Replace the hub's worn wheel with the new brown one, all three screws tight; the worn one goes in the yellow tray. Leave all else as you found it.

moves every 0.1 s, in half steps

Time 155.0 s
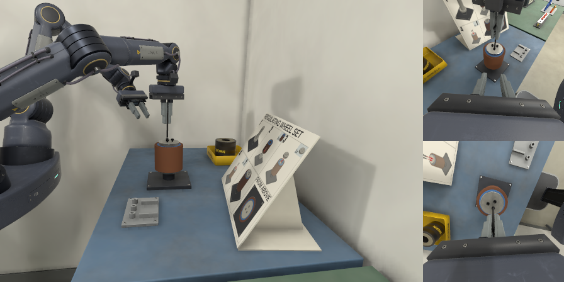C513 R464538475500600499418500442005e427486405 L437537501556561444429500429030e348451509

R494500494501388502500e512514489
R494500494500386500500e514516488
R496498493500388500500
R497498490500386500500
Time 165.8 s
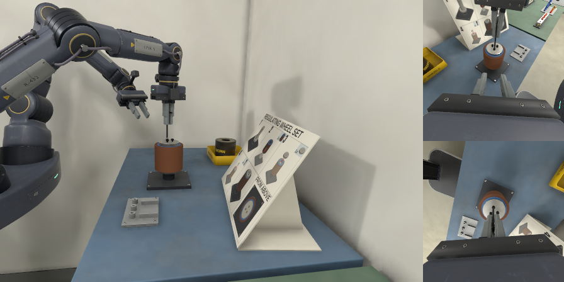C513 R466539472499600500572500570005e420478408 L437537501556561444429500429030e349451509

R499498503500388500500
R499498503500390500500
R499500503500390500500e515520499
R499500503500386500500
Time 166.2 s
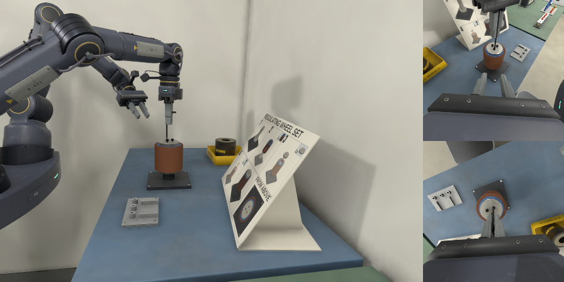C513 R466539473499600500506500600005e423481408 L437537501556561444429500429030e349451509

R497498504500386500500
R495498503502386499500
R495498503500386500500
R494498501500390500500
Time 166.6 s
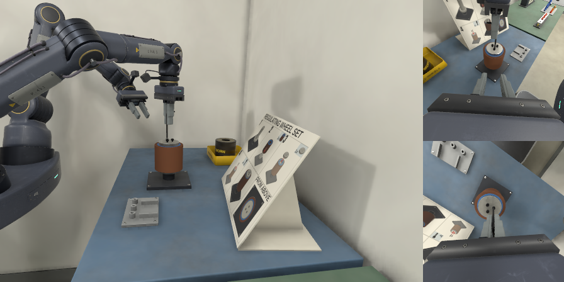C513 R465539474500600500428500570005e425484408 L437537501556561444429500429030e348451509

R491498500500386500500e511514494
R492498498500386500500e513514491
R494498497500388500500
R492498498500386500500
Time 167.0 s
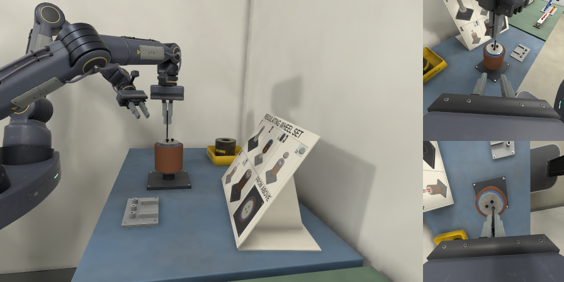C513 R464538475500600500402500482005e427486406 L437537501556561444429500429030e349451509

R491500496500386500500
R494500494500388500500
R496498493500390500500e510514490
R495498491500388500500e512516489
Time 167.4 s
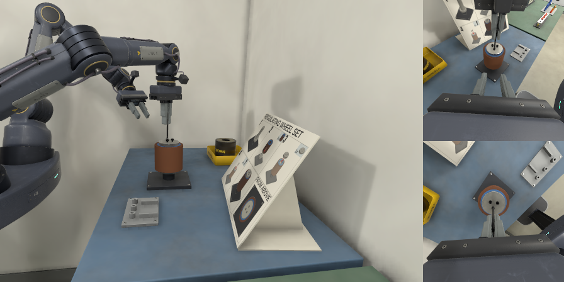C513 R463539474500600499449500414005e429487404 L437537501556561444429500429030e349451509

R495498491500386500500
R498498492500386500500
R499498494500392500500
R499498494501416502500
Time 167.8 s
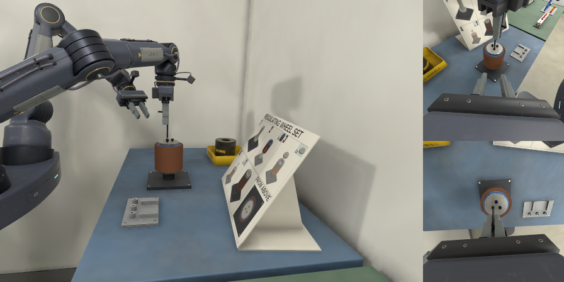C513 R463538473500600500531500405005e430489402 L437537501556561444429500429030e348451509

R499500494500444500500
R500506496502470499500
R499512498
R497508499500510500500e505510502
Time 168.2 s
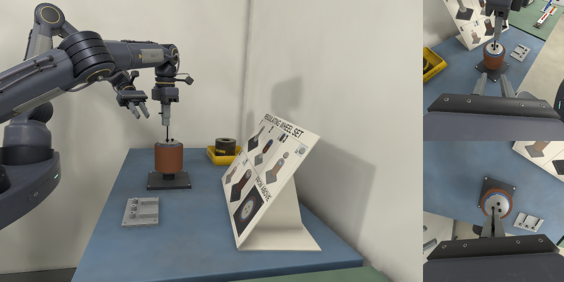C513 R463540473500600501555500416005e431490401 L437537501556561444429500429030e348451509

R499504498498526501500
R497500499500562500500
R496500502500598500500
R499500503500614500500
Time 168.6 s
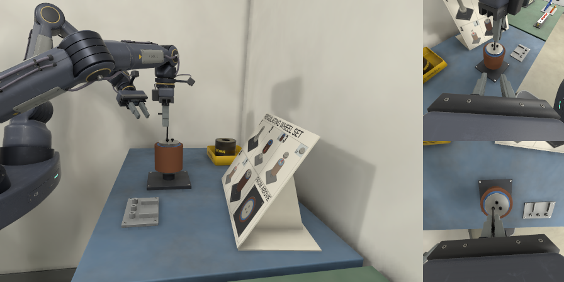C513 R463540473500600501513501401005e430489402 L437537501556561444429500429030e348451509

R499500503500614500500e495494512
R501500502499616498500
R501500502498614501500
R503500501498614501500
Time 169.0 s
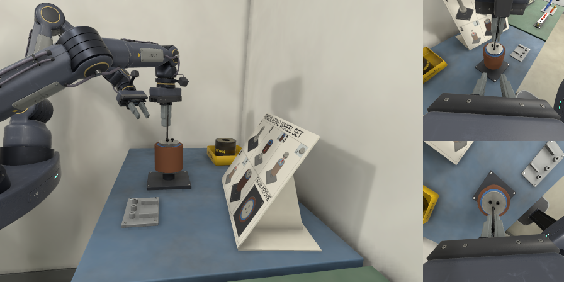C513 R463540475500600500433500426005e428487404 L437537501556561444429500429030e349451509

R504500500499618498500e493496513
R504502498499616498500
R505500497500616500500
R504500495498616501500
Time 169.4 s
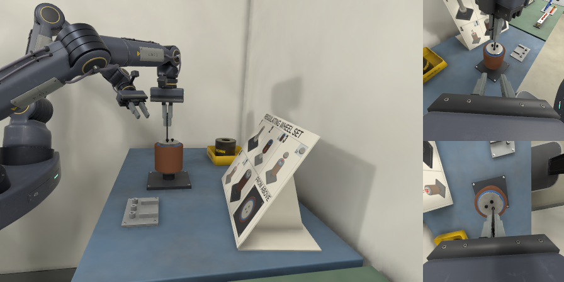C513 R464540475500600500400500504005e427486406 L437537501556561444429500429030e348451509

R503500494498616501500
R502500492500616500500
R502500492500618500500e495494503
R500502491498614501500
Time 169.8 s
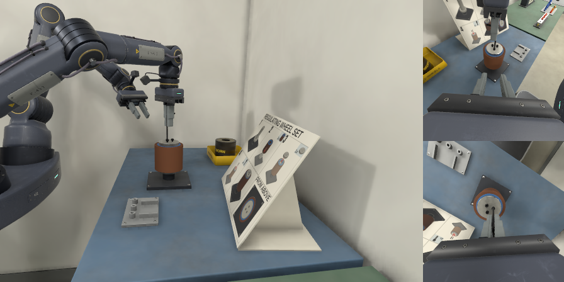C513 R466540475500600501440499580005e425483407 L437537501556561444429500429030e348451509

R500500491498616501500
R497500490498616501500
R497500490498618501500e492490502
R495500491498616501500e492490502
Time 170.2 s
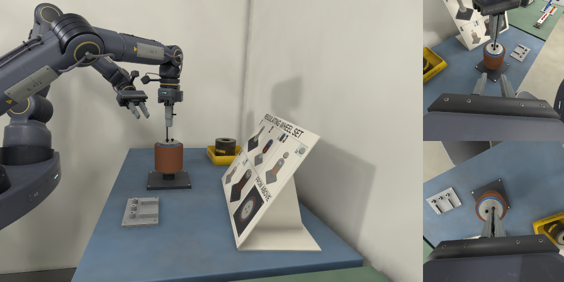C513 R466540473500600501522500597005e422481408 L437537501556561444429500429030e348451509

R495500491500618500500e489486504
R493500492500614500500e487486505
R492500493500616500500e488486507
R493500495498614501500e487488509
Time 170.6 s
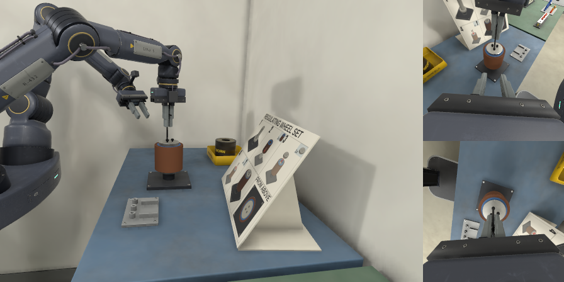C513 R465540472500600501584500554005e419477408 L437537501556561444429500429030e348451509

R494500497498610501500e486490512
R494500497500568500500
hold
hold
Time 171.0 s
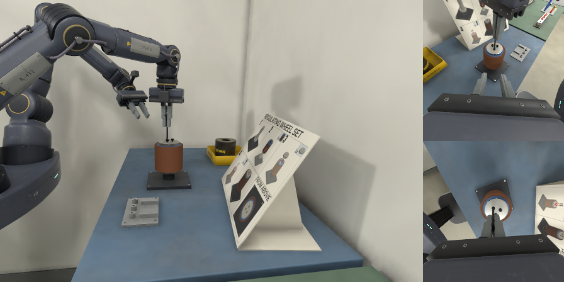C513 R464541472500600501600500494005e417475409 L437537501556561444429500429030e349451509

R498500496498500501500
hold
hold
R498492496500494500500
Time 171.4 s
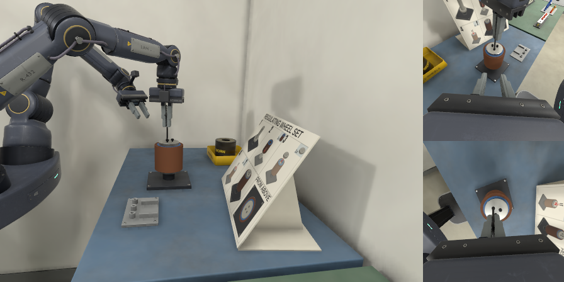C513 R464540472500600500600500494005e417475409 L437537501556561444429500429030e349451509

R499486498500480500500
R501486497500444500500
R504494498500406500500
R504498500500390500500
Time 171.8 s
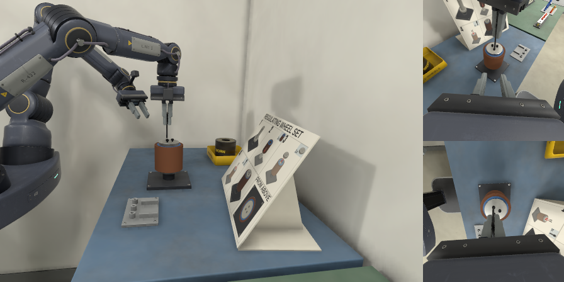C513 R465539472500600500594500533005e418476409 L437537501556561444429500429030e349451509

R504498503500386500500
R503498501500386500500e519522497
R501500502500390500500
R501498502500390500500
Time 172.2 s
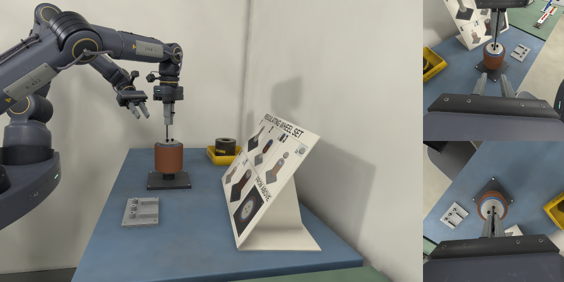C513 R466539473500600500538500593005e422480408 L437537501556561444429500429030e348451509

R500498504500386500500
R497500504500386500500
R496498505500386500500
R495498503500386500500e514516497
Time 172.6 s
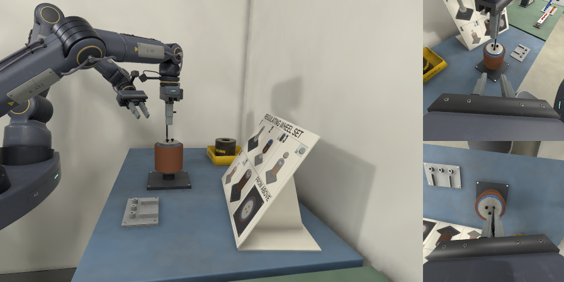C513 R466539474500600500454500589005e423482408 L437537501556561444429500429030e348451509

R494498501500386500500
R493500499500386500500
R491498500500388500500
R493498499500388500500
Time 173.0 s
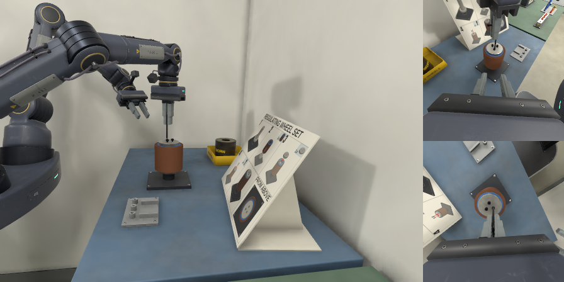C513 R465539475500600499403500523005e426484407 L437537501556561444429500429030e349451509

R494498497500388500500
R494498497500390500500e510514490
R493498495500386500500
R493500495500388500500
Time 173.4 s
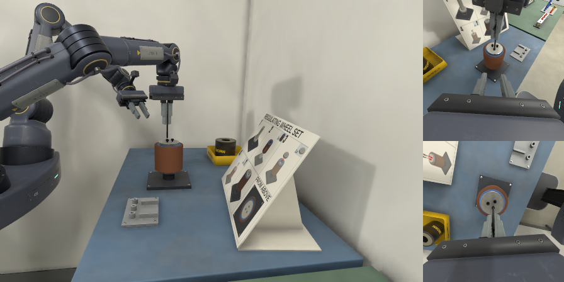C513 R464539475500600499419500442005e428487405 L437537501556561444429500429030e348451509

R494500494500388500500
R496498493500386500500
R495498491500388500500e512516489
R497498490500386500500
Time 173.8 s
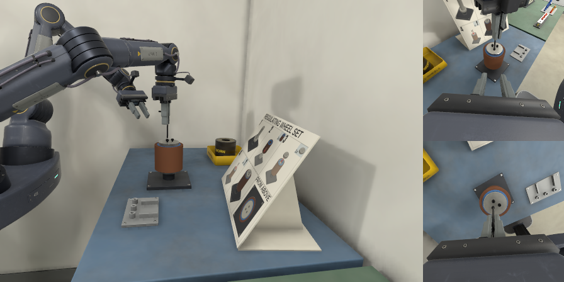C513 R463539474500600500490500400005e429489403 L437537501556561444429500429030e348451509

R500498491500392500500
R499498494500418500500
R500500496500444500500
R499506498501472502500
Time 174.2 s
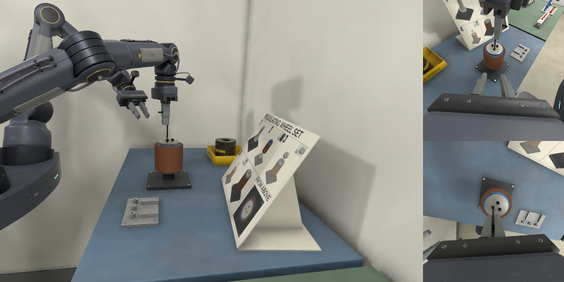C513 R463539473500600500551499414005e431490402 L437537501556561444429500429030e348451509

R499512498
R497510499500508500500
R496504497499526498500
R497500499500560500500
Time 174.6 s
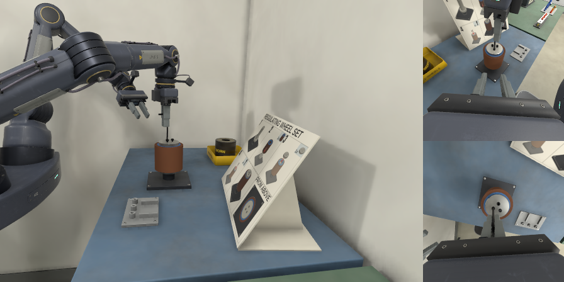C513 R463540473500600500547500412005e431490402 L437537501556561444429500429030e348451509

R498500501500594500500e498498505
R499500503500610500500
R499500503500614500500
R501500502500616500500
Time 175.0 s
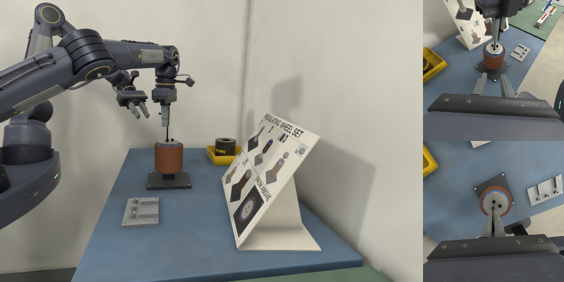C513 R463541474500600500473500404005e430489403 L437537501556561444429500429030e349451509

R501500502499614498500
R503500501497610499500e492496514
R504500500498612501500
R504500498500612500500
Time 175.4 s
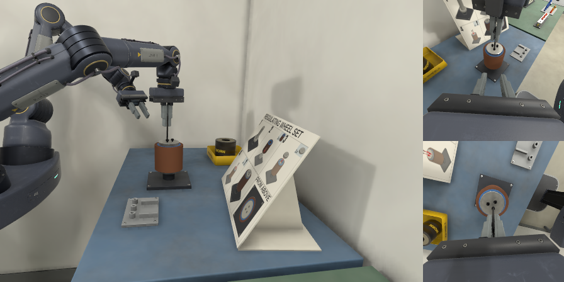C513 R464541475499600500410499457005e428487406 L437537501556561444429500429030e349451509

R504500498499614498500
R504500495499614498500e494496510
R504500495500614500500
R503500494500614500500
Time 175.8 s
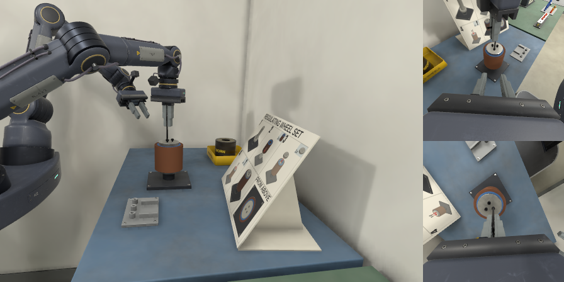C513 R465541475500600500409500541005e426485407 L437537501556561444429500429030e348451509

R502500492498610501500
R502500492498610501500
R500500491500612500500e495492503
R500500491500614500500e495492498
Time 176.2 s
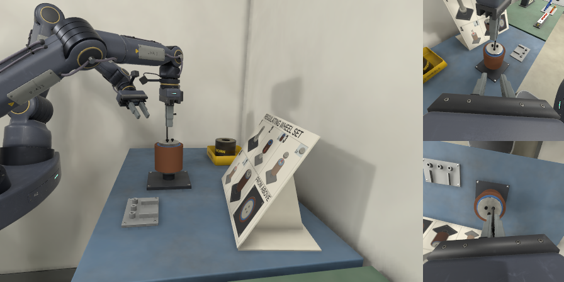C513 R466541474500600500470500595005e424482408 L437537501556561444429500429030e348451509

R497500490500614500500e493488504
R497500490498610501500e490488503
R495500491498614501500e489488504
R493500492500610500500e489486504
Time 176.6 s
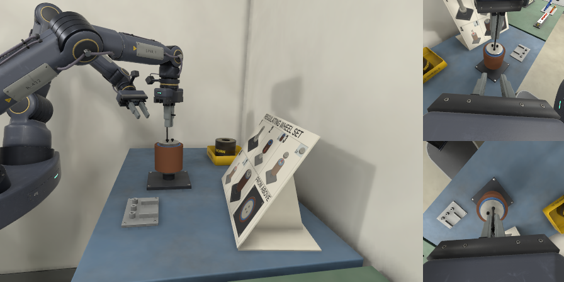C513 R466541473499600501543500590005e422479408 L437537501556561444429500429030e349451509

R493500492499610498500e487486505
R494500494500596500500
R495500496498580501500
R495500496499560498500
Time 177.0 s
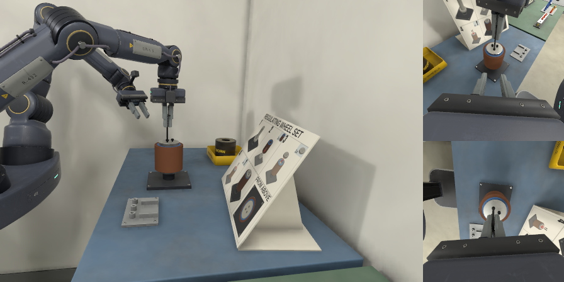C513 R465541472499600500595500532005e419477409 L437537501556561444429500429030e348451509

R496500497499548498500
R496500497500538500500
R496500497500532500500
R497500499499522498500
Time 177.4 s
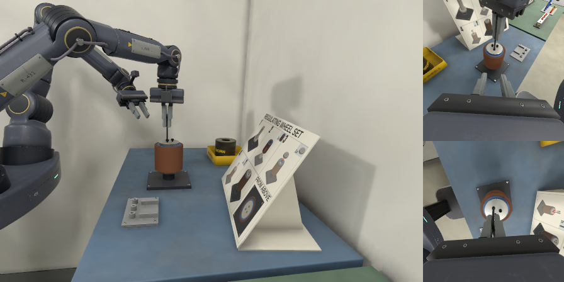C513 R464541472499600500600501504006e417476409 L437537501556561444429500429030e348451509

R499500498
R499500498501504497500
hold
hold
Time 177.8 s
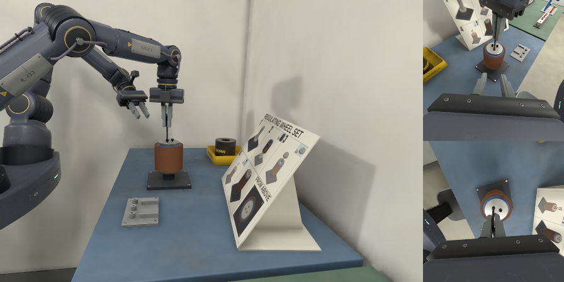C513 R464541472499600500600501500006e417476410 L437537501556561444429500429030e348451509

R501500497501476497500
R502500499501454497500
R502498499500464500500
R499496498
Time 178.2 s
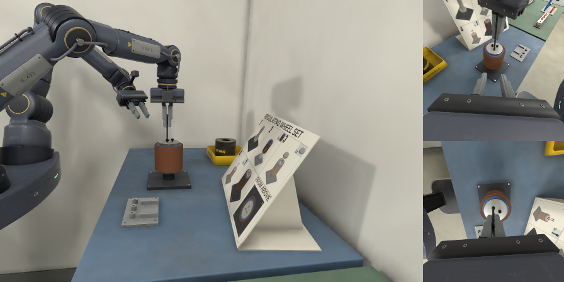C513 R465541472500600500598500522005e418476409 L437537501556561444429500429030e348451509

R499486498
R499478498502492499500
R499482498502452499500
R502492499500412500500e515514494
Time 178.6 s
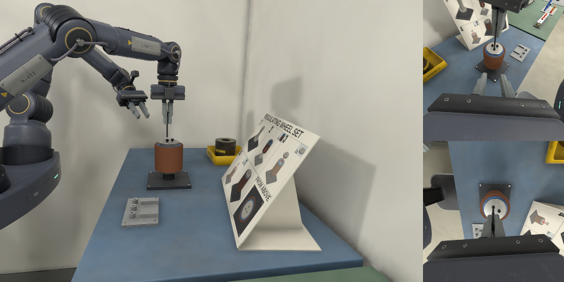C513 R465538472500600500596500530005e418476409 L437537501556561444429500429030e348451509

R504498500500394500500e520520496
R504500500500390500500
R502498499500388500500
R501498497500390500500
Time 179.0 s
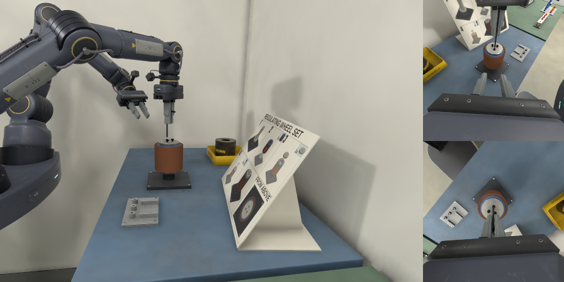C513 R466538473500600500535500594005e421479408 L437537501556561444429500429030e348451509

R500498496500392500500
R498500496500390500500e514516492
R496500497500390500500
R496500497500388500500
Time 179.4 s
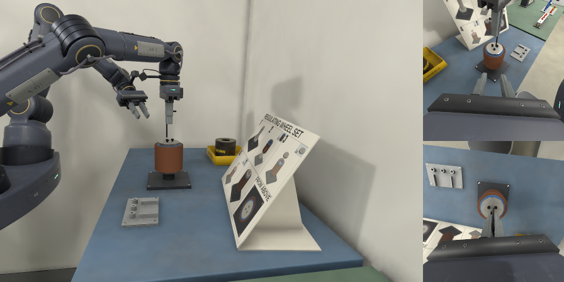C513 R466538472500600500454500589005e424482406 L437537501556561444429500429030e348451509

R496496497500392500500
R495498496500390500500
R494498494500390500500e511510487
R493498492500390500500e513510486
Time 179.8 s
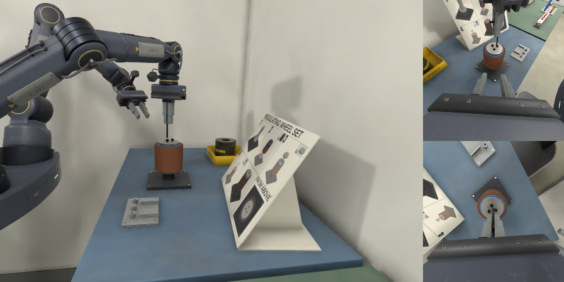C513 R465538472500600500403500526005e426484405 L437537501556561444429500429030e348451509

R493498490500390500500e510508485
R494500489500388500500e510510485
R494500489500388500500e510510485
R494500489500390500500e510510485
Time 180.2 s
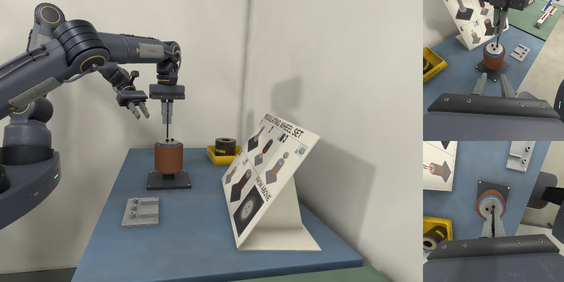C513 R465538470500600500415500447005e428485401 L437537501556561444429500429030e348451509

R494498489500388500500
R495498491500390500500
R495500491500388500500
R498500492500388500500
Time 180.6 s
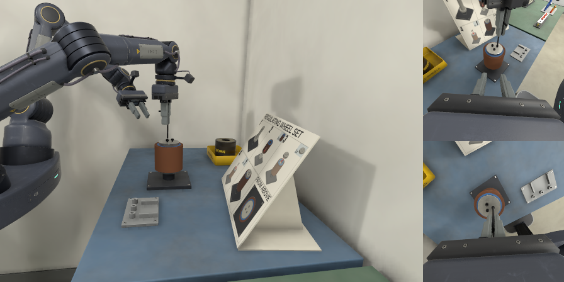C513 R464538469500600499483499401005e430487399 L437537501556561444429500429030e348451509

R500498491501388502500e513518491
R501498493500394500500e511518492
R499500494502418499500
R498500496500446500500
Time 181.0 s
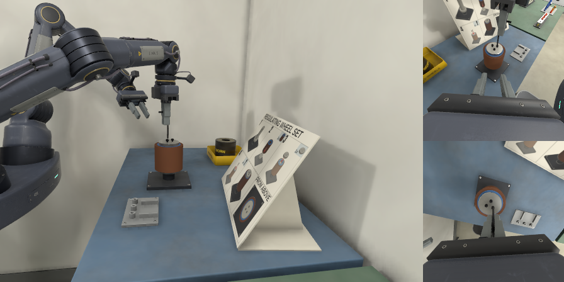C513 R464538468500600500555500417005e432489397 L437537501556561444429500429030e348451509

R498502496500472500500
R499508498500494500500
R499506498500522500500
R497502499500550500500
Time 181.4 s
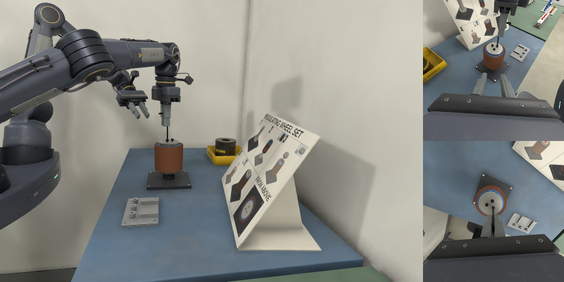C513 R464539468500600500560500420005e432490397 L437537501556561444429500429030e348451509

R498500501500580500500
R497500504499604498500e495494507
R499498503499614498500
R501498502501614497500
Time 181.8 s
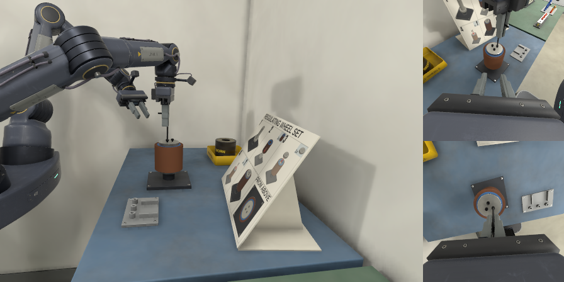C513 R464539469499600500492500400005e431488398 L437537501556561444429500429030e349451509

R501502502499616498500
R503504501499616498500
R504504500499614498500e493496513
R504502500498616501500
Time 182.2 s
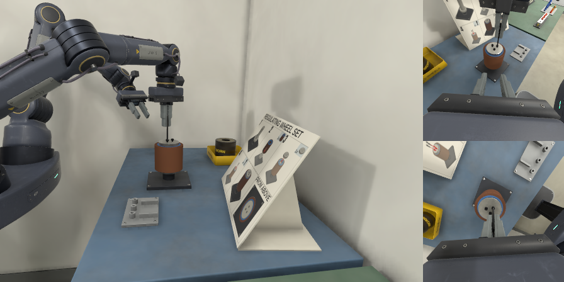C513 R464540470500600500418500443005e428485400 L437537501556561444429500429030e349451509

R505502497498616501500
R504502495499614498500
R503502494499616498500
R505502493498618501500e495496507
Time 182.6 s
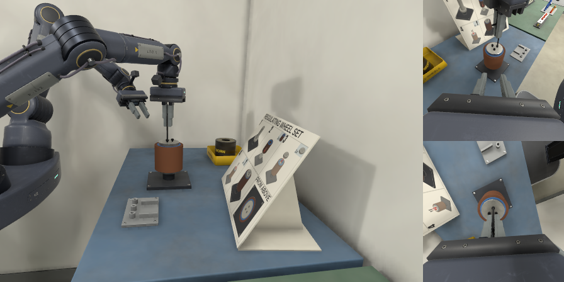C513 R466540470501600501404500526005e426482402 L437537501556561444429500429030e348451509

R502502492498616501500e498498508
R502502492498614501500
R500502491498614501500
R499502489498616501500
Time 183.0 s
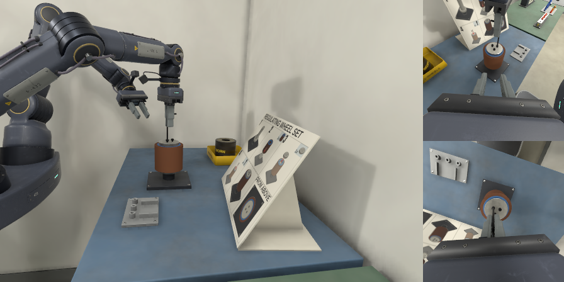C513 R467540469500600500458500591005e424481403 L437537501556561444429500429030e348451509

R497502490500616500500
R497502490500616500500
R495502491498616501500e491492505
R493502492498614501500
